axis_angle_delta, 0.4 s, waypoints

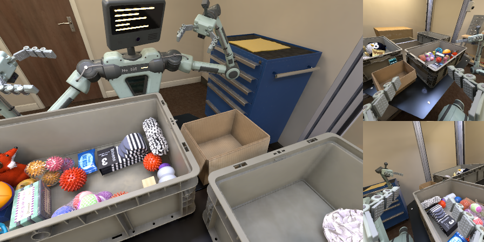R 415 -261 321, 35 93 -7, 84 -35 -43, 116. L 352 215 332, 67 -65 -35, -60 -76 25, 116. Camera 963 -54 490, -74 26 -62, 34 94 -1

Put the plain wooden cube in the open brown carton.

right position: 0.0 0.0 0.0; rotation: 0.51 0.20 0.84 0.1
left position: 5.3 -9.4 -2.0; rotation: 0.36 0.93 -0.09 15.7
